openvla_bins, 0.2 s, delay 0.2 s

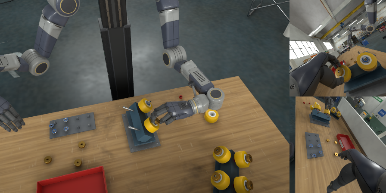R -514 81 874, 1 65 76, 86 38 -33, 96, tips 15 -12 123, 21 106 124, 4 106 125, -13 107 122, -28 104 102. L 51 92 901, -68 60 42, 66 26 70, 34, tips 15 -22 124, 24 -71 126, 6 -72 125, -10 -40 66, -21 -39 60. Base. Camera 870, 0 -65 -76

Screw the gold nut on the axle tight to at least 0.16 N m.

128 128 128 128 128 128 255 128 128 128 128 128 128 128 128 128 128 128 128 128 128 128 128 128 128 128 128 128 24 128 125 128 128 129 128 128 131 128 128 128 128 128 128 128 128 128 128
